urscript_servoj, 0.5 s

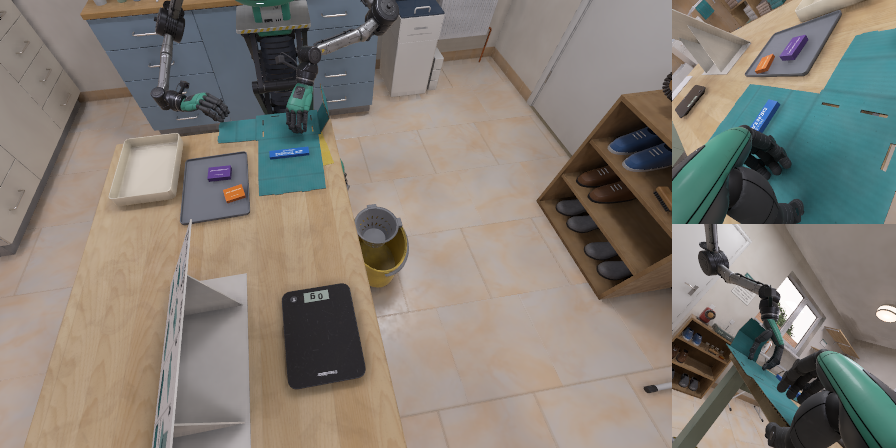R joints -14 36 3 91 128 -69 -104, 364 -219 898, 30 70 -65, 25 60 76, 36, tips 15 22 124, 21 73 125, 4 73 125, -13 73 122, -27 75 109. L joints 44 39 -66 107 34 -60 34, 459 46 902, 0 0 -100, -86 51 0, 37, tips 15 -21 124, 21 -73 126, 4 -73 125, -13 -73 121, -28 -75 110. Torso joints 356. Base. Camera 1391 65 1657, -55 6 -83, 14 99 -2
servoj([-0.2481, 0.6310, 0.0537, 1.5813, 2.2409, -1.2103, -1.8077]) # right
rq_move(159) # right
set_thumb([0.015, 0.022, 0.124]) # right
set_index([0.021, 0.073, 0.125]) # right
set_middle([0.004, 0.073, 0.125]) # right
set_ring([-0.013, 0.073, 0.122]) # right
set_little([-0.027, 0.075, 0.109]) # right
servoj([0.7710, 0.6815, -1.1538, 1.8703, 0.5905, -1.0420, 0.5996]) # left
rq_move(157) # left
set_thumb([0.015, -0.021, 0.124]) # left
set_index([0.021, -0.073, 0.126]) # left
set_middle([0.004, -0.073, 0.125]) # left
set_ring([-0.013, -0.073, 0.121]) # left
set_little([-0.028, -0.075, 0.110]) # left
set_torso([0.356])
set_base([0.000, 0.000, 0.0000])

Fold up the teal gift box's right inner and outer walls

servoj([-0.0757, 0.7076, -0.0606, 1.5931, 2.1644, -1.1646, -1.6517]) # right
rq_move(158) # right
set_thumb([0.015, 0.021, 0.124]) # right
servoj([0.7568, 0.6735, -1.1612, 1.8448, 0.5753, -1.0161, 0.5967]) # left
set_thumb([0.015, -0.021, 0.125]) # left
set_index([0.021, -0.073, 0.125]) # left
set_ring([-0.013, -0.072, 0.121]) # left
set_little([-0.028, -0.075, 0.109]) # left
set_torso([0.357])
set_base([0.000, 0.000, 0.0001])
